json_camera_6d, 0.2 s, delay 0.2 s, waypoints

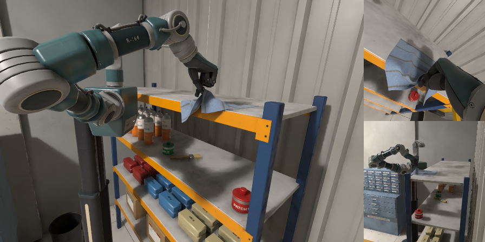R 66 -88 574, 11 93 35, 77 -30 56, 0, tips 7 55 119, 20 31 116, 6 47 63, -10 43 56, -22 42 51. Camera 1490, 3 -97 -24
{"arm": {"position": [0.066, -0.088, 0.574], "rotation": [-0.625, -0.210, 0.752, 0.773, -0.299, 0.560], "gripper": 0.000, "thumb": [0.007, 0.055, 0.119], "index": [0.020, 0.031, 0.116], "middle": [0.006, 0.047, 0.063], "ring": [-0.010, 0.043, 0.056], "little": [-0.022, 0.042, 0.051]}}

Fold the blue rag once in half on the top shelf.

{"arm": {"position": [0.067, -0.088, 0.575], "rotation": [-0.625, -0.209, 0.752, 0.773, -0.299, 0.560], "gripper": 0.000, "thumb": [0.018, 0.076, 0.109], "index": [0.023, 0.020, 0.108], "middle": [0.007, 0.044, 0.063], "ring": [-0.010, 0.043, 0.056], "little": [-0.021, 0.041, 0.052]}}
